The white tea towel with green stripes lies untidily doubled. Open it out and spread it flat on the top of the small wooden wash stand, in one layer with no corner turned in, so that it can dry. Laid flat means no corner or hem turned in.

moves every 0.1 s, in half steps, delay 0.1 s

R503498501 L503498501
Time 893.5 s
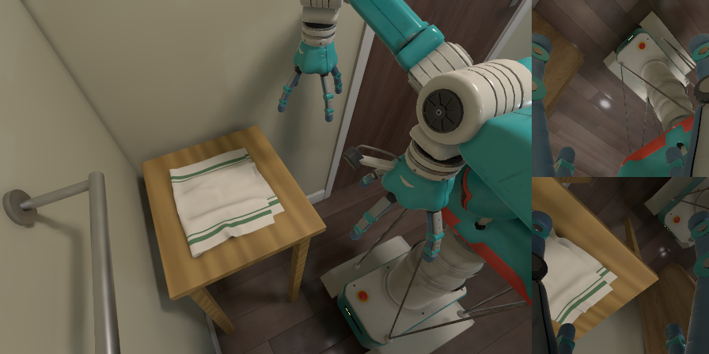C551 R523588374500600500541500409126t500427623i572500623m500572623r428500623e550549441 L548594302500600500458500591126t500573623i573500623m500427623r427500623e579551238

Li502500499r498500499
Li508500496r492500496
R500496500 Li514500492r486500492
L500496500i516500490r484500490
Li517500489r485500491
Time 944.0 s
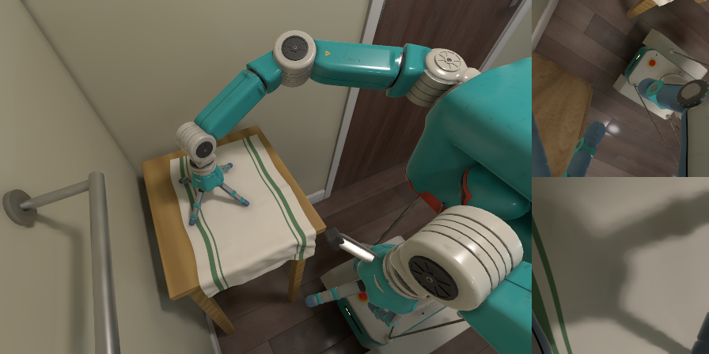C551 R459654355499600500592501460126t500396600i605500599m500605599r395500599e514577396 L536611280493598516476483596043t500528623i596500609m500472623r404500609e586560216

Rt500498498i501500499
hold
Rm500504495
Rt500498497
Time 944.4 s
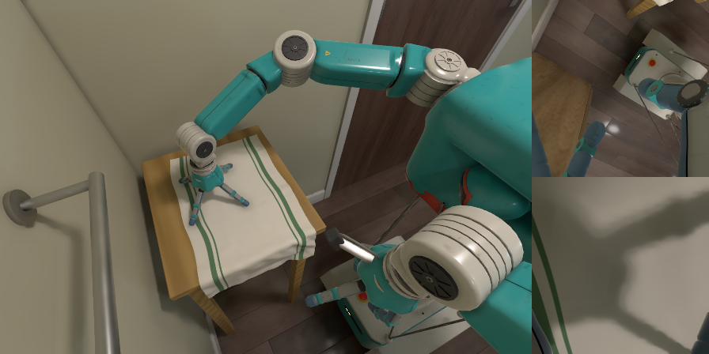C551 R459654355499600500592501460126t500396600i604500600m500605599r395500599e514577396 L536611280493598516476483596043t500528623i596500609m500472623r404500609e586560216

Rt500498497i502500497r496500493
hold
Rm500504493
Ri502500496
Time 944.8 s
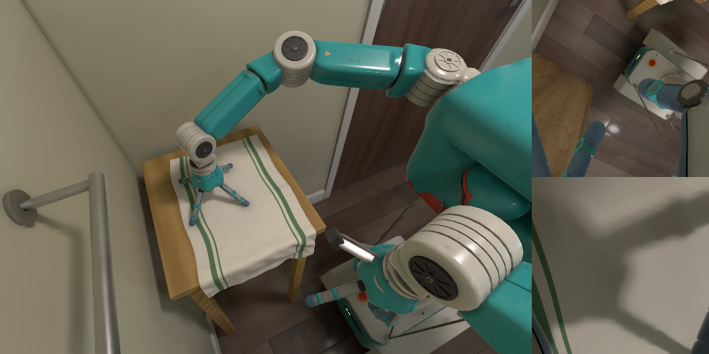C551 R459654355500600500592500461126t500395599i604500600m500604600r395500599e514577396 L536611280493598516476483596043t500528623i596500609m500472623r404500609e586560216

hold
Ri503500496
Rm500504493
hold
R494500507
R482500514i503500496
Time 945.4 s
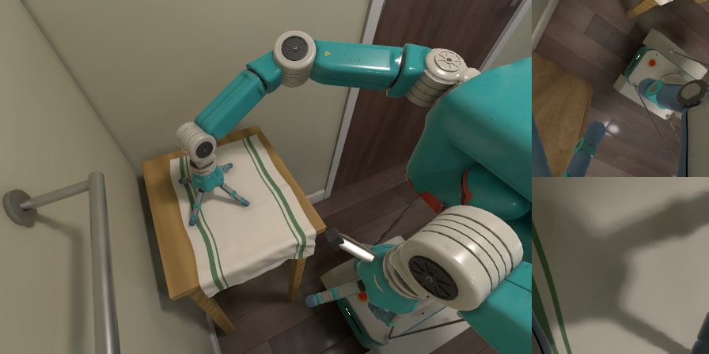C551 R459654355500600500592500461126t500395599i605500599m500605599r395500599e514577396 L536611280493598516476483596043t500528623i596500609m500472623r404500609e586560216

R473502523
R471502528500498500500r495500493
R472502535t500499499
R472502541i503500495
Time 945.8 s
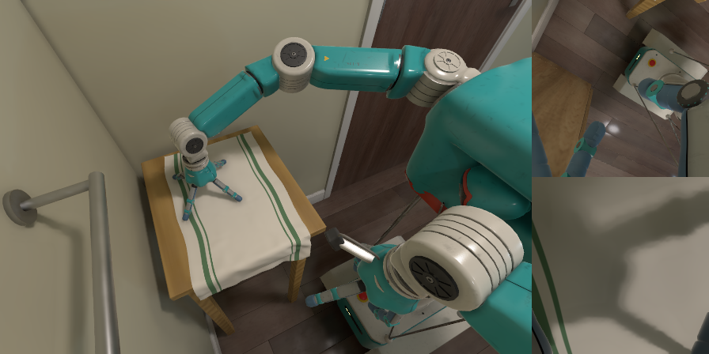C551 R453654359500600500592500461126t500395599i605500600m500605599r395500599e514580394 L536611280492598516476483596043t500528623i596500609m500472623r404500609e586560216

R477502541
R482502534t500499498
R491498524i503500495r495500492
R497494512501498497500
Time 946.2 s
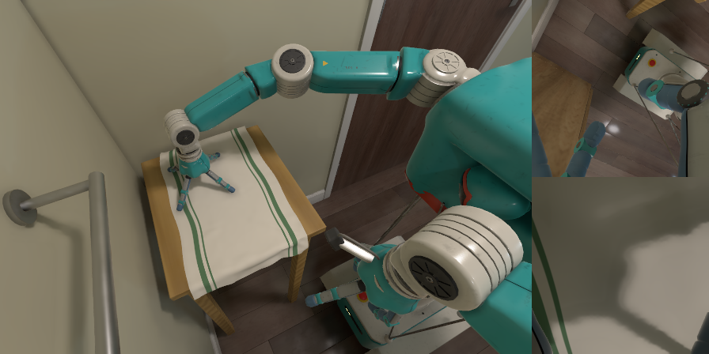C551 R448654367500600500592500461126t500395599i605500599m500605599r395500599e513583394 L536611280493598516476483596043t500528623i596500609m500472623r404500609e586560216

R500480504i503500496m500504495e502488495
R502462499500500500500t500498497i501500498m500501498r497500496e503472501
R502442499t500498498i501500499m500501499r499500499
R503432501t500499498i501500499
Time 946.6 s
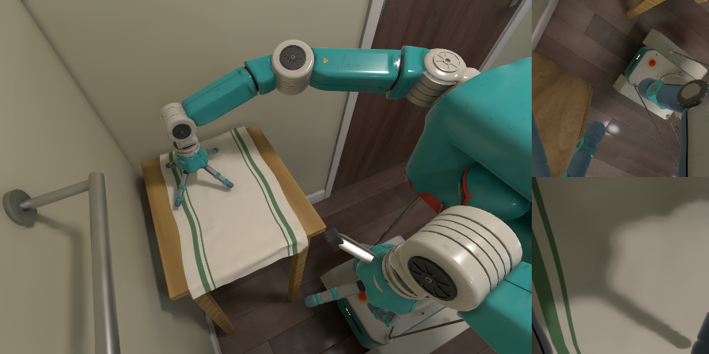C551 R447649367500600500592500462126t500396600i604500600m500604600r395500600e514581393 L536611280493598516476483596043t500528623i596500609m500472623r404500609e586560216

R508430499
R517430495498502501500t500500499
R533428490497506503500
R548426485496508506500r499500498
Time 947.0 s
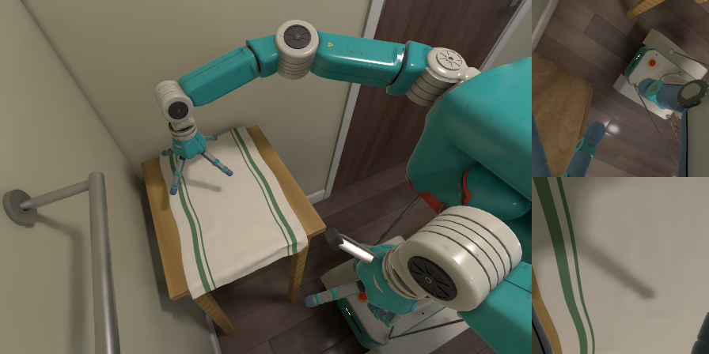C551 R450634366499600500592500461126t500398602i604500600m500604600r396500600e515572397 L536611280493598516476483596043t500528623i596500609m500472623r404500609e586560216

R561426480497508508500e531434554
R568424476497510508500
R576426475495510509500
R578430474493510510500
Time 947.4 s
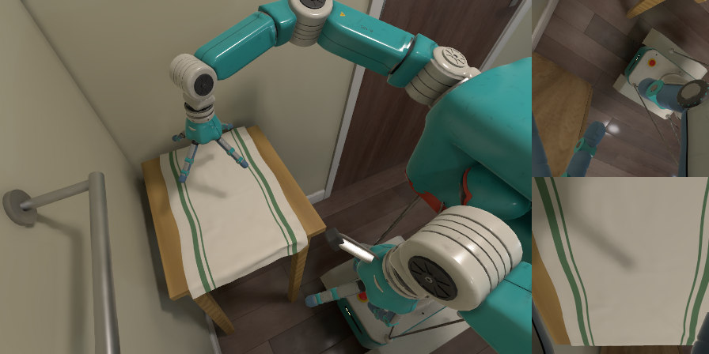C551 R463618362493600497589505454126t500399603i604500600m500604600r398500602e521559409 L536611280493598516476483596043t500528623i596500609m500472623r404500609e586560216

R576436475494510507500
R570440475496510506500
R561448480496510506500
R548458485495508504500
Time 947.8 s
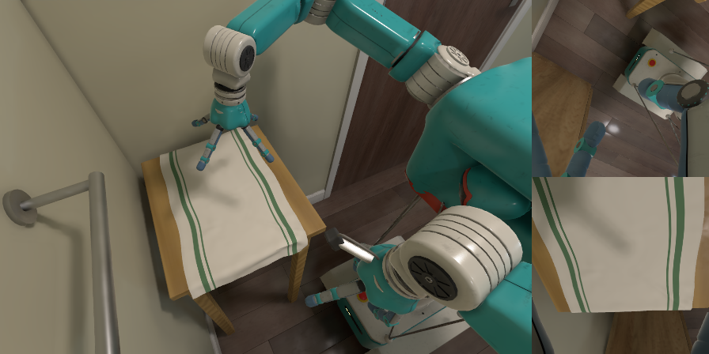C551 R479605356486599494585509447126t500399603i604500600m500604600r398500603e528551418 L536611280493598516476483596043t500528623i596500609m500472623r404500609e586560216

R531472491
hold
R504496498500500500500
hold
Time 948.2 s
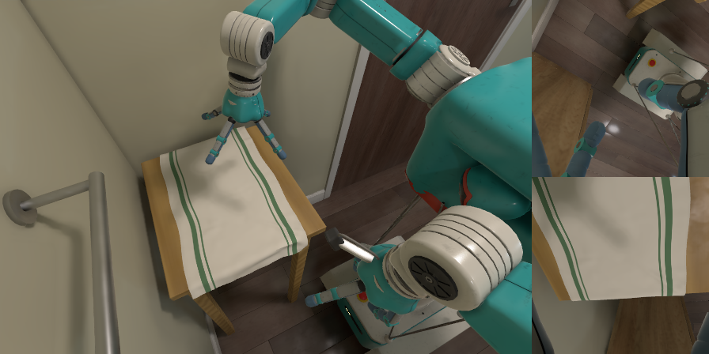C551 R484601355484599493583509445126t500399603i604500600m500604600r398500603e531549420 L536611280493598516476483596043t500528623i596500609m500472623r404500609e586560216

R501498502
R491516509501498497500e499500498
R477542517502496495500
R467562524504494494500
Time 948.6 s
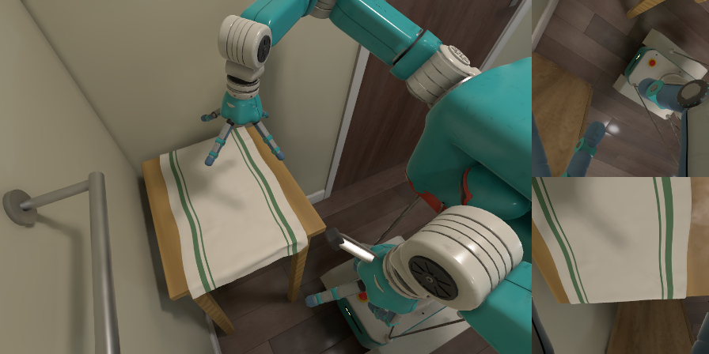C551 R482604356486599493584509446126t500399603i604500600m500604600r398500603e531549420 L536611280493598516476483596043t500528623i596500609m500472623r404500609e586560216

R459576531504492494500
R456582533503492492500
R456586533505492491500
R457586532506492493500e474536476
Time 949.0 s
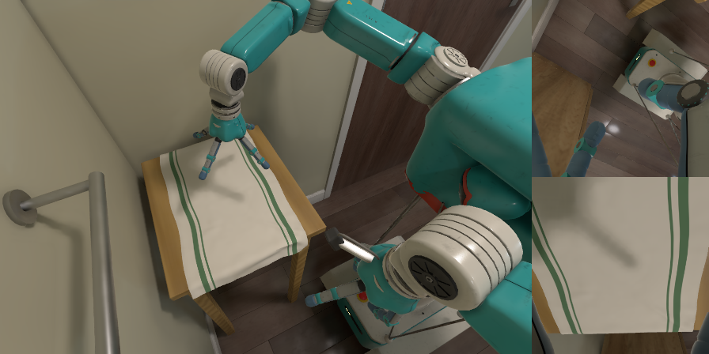C551 R473621362492600496587505451126t500399603i604500600m500604600r398500603e527556418 L536611280492598516476483596043t500528623i596500609m500472623r404500609e586560216

R459584531506494493500
R466574528504494494500
R473568523502494495500
R481556517501496497500
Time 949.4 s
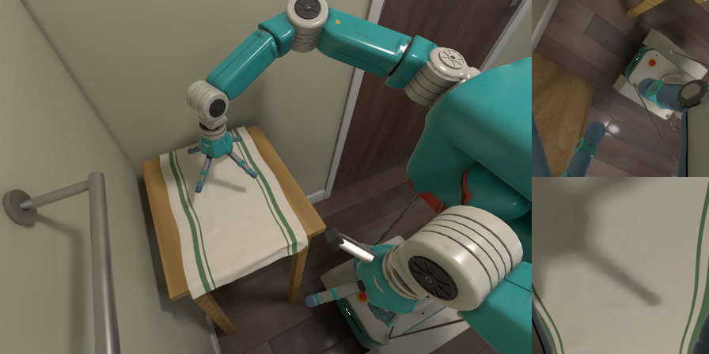C551 R465639368498600499590501455126t500399603i604500600m500604600r398500603e521564413 L536611280493598516476483596043t500528623i596500609m500472623r404500609e586560216

R488548512501498497500
R492538508502498499500
R495532504502498499500
R497524503
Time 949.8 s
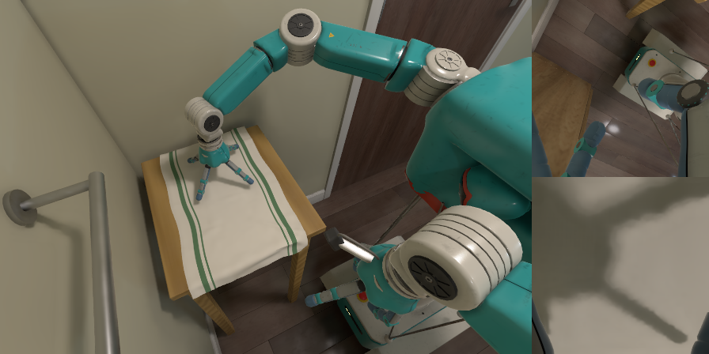C551 R462650370500600500590500457126t500399603i604500600m500604600r398500603e519571410 L536611280493598516476483596043t500528623i596500609m500472623r404500609e586560216

R499518503e498508495
R501512502e497502493
R503508501
R501506502t500496495r497500496
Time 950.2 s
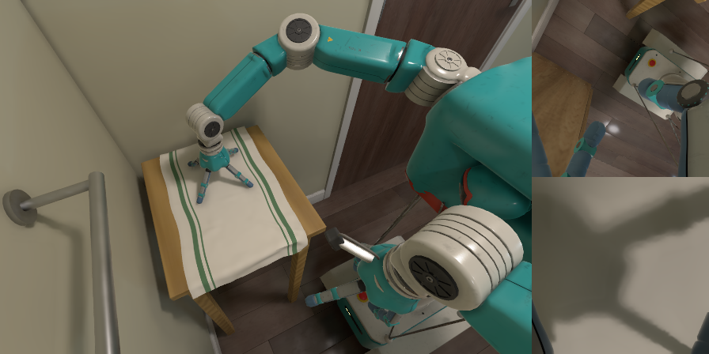C551 R461653371499600500591501458126t500398602i604500600m500604600r397500602e518573409 L537611280492598516476483596043t500528623i596500609m500472623r404500609e586560216

R500504504501498497500t500496495r497500496
R498504510t500496495r497500496
R496502515501498497500t500498497r497500496
R496502515500496500500t500500499m500502498
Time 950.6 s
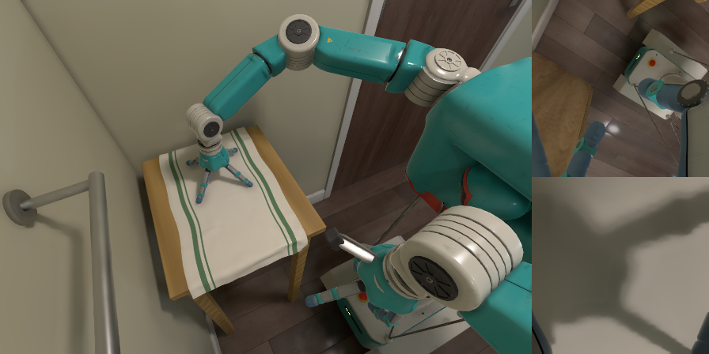C551 R461654372500600500591500459126t500395599i604500600m500604600r396500600e518574409 L536611280493598516476483596043t500528623i596500609m500472623r404500609e586560216

R497502512t500500499i502500498
R498498510t500500499m500502497
R499496507t500498498i502500497m500503496r499500498
R500482504i503500496r499500499
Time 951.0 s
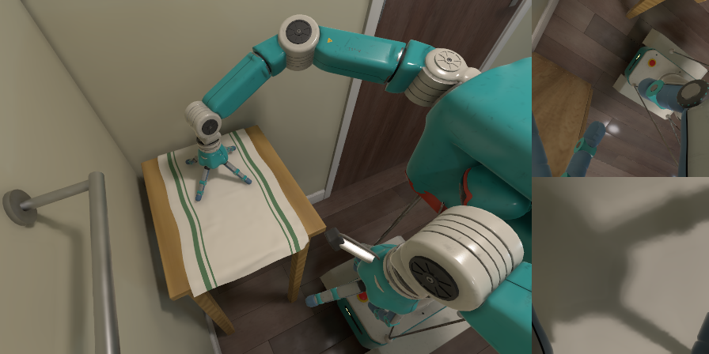C551 R460654373499600500592501460126t500397601i604500601m500604600r395500599e518574409 L536611280493598516476483596043t500528623i596500609m500472623r404500609e586560216

R503462503t500497496i502500498m500501498
R503442501t500499498
R502432499t500499499i501500499m500501499
R507426497
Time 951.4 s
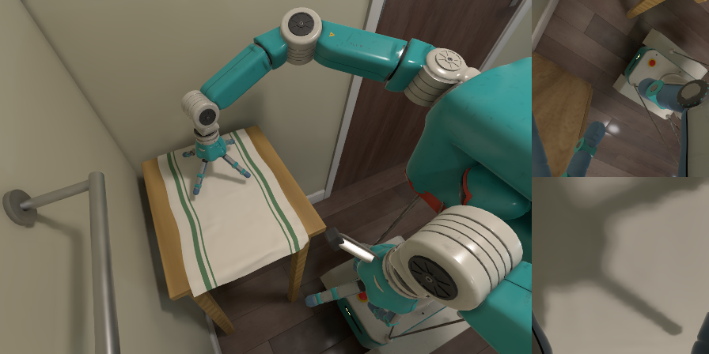C551 R460645374500600500592500460126t500395599i604500601m500603601r396500600e519571411 L536611280493598516476483596043t500528623i596500609m500472623r404500609e586560216

R516424493499502503500e515458513
R530420484498506505500e521454522
R544414476496508506500e528452529
R553412472495510509500e532452532
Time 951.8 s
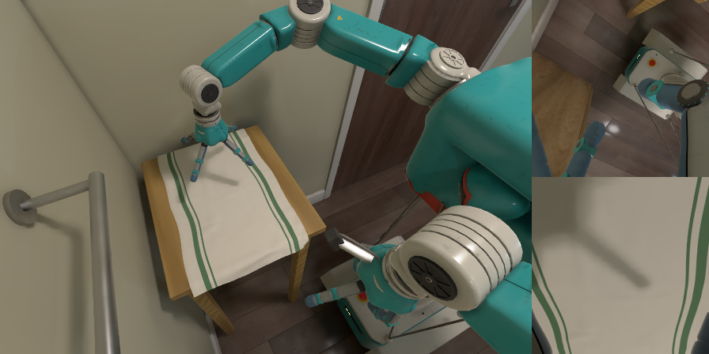C551 R464629371497600499590502457126t500396600i604500600m500604600r396500600e522563414 L536611280493598516476483596043t500528623i596500609m500472623r404500609e586560216

R561412469494512511500
R562414466494512511500
R561422469493510510500
R551434473494510507500
